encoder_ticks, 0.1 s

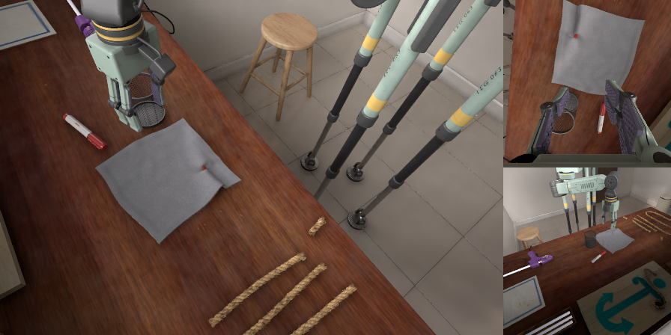R joints -10 102 -82 76 -80 100 -68, 620 443 905, -1 0 -100, 42 91 0, 58. Torso joints 582. Camera 409 791 1312, 0 -54 -84, -98 -16 10
1940,3208,1113,2907,1141,3191,1271,58,582

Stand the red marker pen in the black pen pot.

1924,3201,1095,2826,1119,3183,1228,52,582
